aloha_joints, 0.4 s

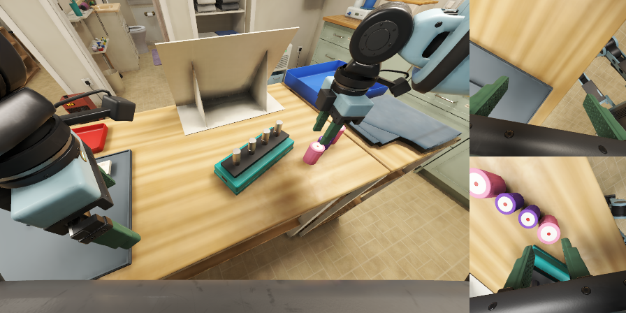R joints 145 44 -104 102 106 -89 -36, 519 -226 108, 1 0 -100, -100 -3 -1, 40. L joints 152 51 -90 140 -60 90 41, 308 184 146, 0 0 -100, -75 -66 0, 110. Torso joints 330. Base. Head 0 51. Camera 215 0 385, 63 0 -77, 0 -100 0
[2.655, 0.886, -1.571, 2.448, -1.046, 1.578, 0.717, 1.00, 2.527, 0.770, -1.814, 1.774, 1.847, -1.546, -0.630, 0.36, 0.330, 0.000, 0.000, 0.000, 0.000, 0.885]

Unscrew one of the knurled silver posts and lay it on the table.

[2.654, 0.887, -1.571, 2.448, -1.047, 1.578, 0.718, 1.00, 2.577, 0.714, -1.839, 1.720, 1.896, -1.552, 0.053, 0.33, 0.330, 0.000, 0.000, 0.000, 0.000, 0.884]
